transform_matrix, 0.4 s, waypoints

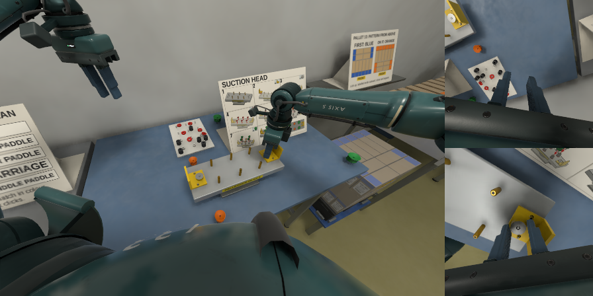R 499 -45 946, 0 0 -100, 98 -19 0, 28. L 390 400 1162, 0 0 -100, -4 100 0, 28. Base. Head 15 46. Camera 107 21 1339, 67 18 -72, 26 -97 0
right matrix: 0.189 0.982 0.000 0.499 0.982 -0.189 0.000 -0.045 0.000 0.000 -1.000 0.946; gripper: 0.028
left matrix: -0.999 -0.038 -0.005 0.390 -0.038 0.999 -0.001 0.400 0.005 -0.001 -1.000 1.162; gripper: 0.028
base: 0.000 0.000 0.000
head: 0.262 0.803

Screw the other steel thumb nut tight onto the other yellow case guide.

right matrix: -0.625 0.781 0.000 0.499 0.781 0.625 0.001 -0.045 0.000 0.000 -1.000 0.946
